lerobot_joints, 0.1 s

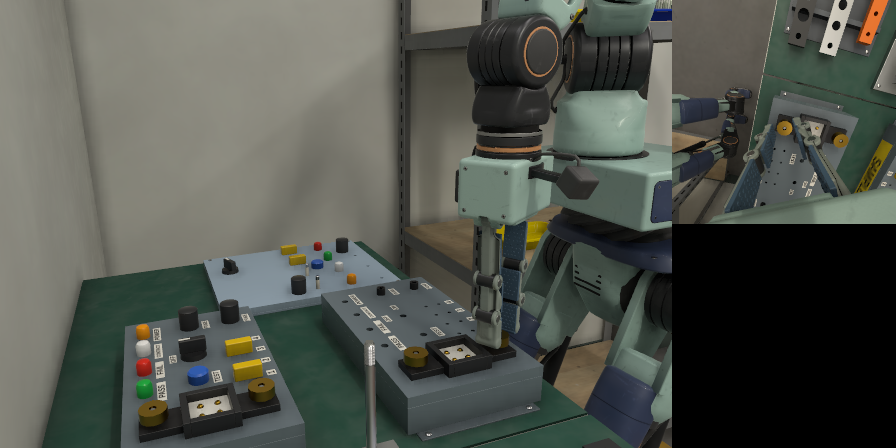R joints -59 32 -28 121 28 32 71, 367 231 71, 1 0 -100, 88 48 1, 33. Torso joints 381. Base. Camera 713 704 348, -31 -91 -28, -94 33 -3
{"j1.pos": -58.6, "j2.pos": 32.3, "j3.pos": -28.3, "j4.pos": 121.4, "j5.pos": 28.1, "j6.pos": 32.3, "j7.pos": 71.0, "grip.pos": 24, "t1.pos": 380.6, "forward.pos": 0.0, "left.pos": 0.0, "turn_left.pos": 0.0}

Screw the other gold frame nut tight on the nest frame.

{"j1.pos": -52.6, "j2.pos": 31.0, "j3.pos": -21.4, "j4.pos": 121.2, "j5.pos": 21.2, "j6.pos": 31.2, "j7.pos": 50.0, "grip.pos": 24, "t1.pos": 380.6, "forward.pos": -0.1, "left.pos": 0.1, "turn_left.pos": 0.0}
